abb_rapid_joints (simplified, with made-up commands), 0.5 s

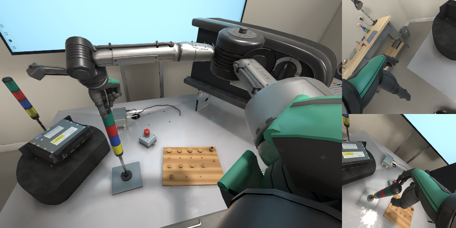R joints 101 45 -95 108 62 -93 93, 508 -170 1188, -1 0 -100, 85 -53 -1, 51, tips 15 14 124, 24 79 125, 6 79 126, -10 41 66, -21 39 59. L joints 6 14 -5 119 -9 -96 39, 450 281 1017, -1 0 -100, -82 -57 1, 96, tips 15 12 123, 21 -106 124, 4 -106 125, -13 -107 122, -28 -104 102. Torso joints 414. Base. Head -42 38. Camera 68 -56 1486, 58 -53 -62, -67 -74 1
T_ROB_R: MoveAbsJ [100.8,44.9,-94.6,107.7,61.5,-93.3,93.1], v10, fine, tool0;
T_ROB_R: g_MoveTo 50.8;
T_ROB_R: Set_thumb [15.3,13.7,124.4];
T_ROB_R: Set_index [23.5,79.5,125.3];
T_ROB_R: Set_middle [6.3,79.5,125.5];
T_ROB_R: Set_ring [-10.1,40.7,65.5];
T_ROB_R: Set_little [-21.1,39.2,59.2];
T_ROB_L: MoveAbsJ [6.5,14.3,-5.0,118.9,-9.2,-95.9,38.8], v10, fine, tool0;
T_ROB_L: g_MoveTo 96.0;
T_ROB_L: Set_thumb [15.1,12.0,123.1];
T_ROB_L: Set_index [21.1,-105.7,124.2];
T_ROB_L: Set_middle [4.0,-106.2,125.3];
T_ROB_L: Set_ring [-12.5,-106.9,121.5];
T_ROB_L: Set_little [-28.1,-104.4,102.2];
Set_torso [414.3];
Set_base [0.0,0.0,0.0];
Set_head [-41.9,37.9];

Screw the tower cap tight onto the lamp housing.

T_ROB_R: MoveAbsJ [99.0,56.8,-92.7,110.6,68.5,-67.5,50.7], v100, fine, tool0;
T_ROB_R: g_MoveTo 46.6;
T_ROB_R: Set_thumb [15.3,16.7,124.4];
T_ROB_R: Set_index [23.5,76.5,125.3];
T_ROB_R: Set_middle [6.3,76.5,125.5];
T_ROB_R: Set_ring [-10.2,40.7,65.7];
T_ROB_R: Set_little [-20.8,39.3,59.2];
T_ROB_L: MoveAbsJ [6.5,14.3,-4.9,118.7,-9.0,-95.7,38.7], v10, fine, tool0;
Set_base [0.1,0.2,0.0];
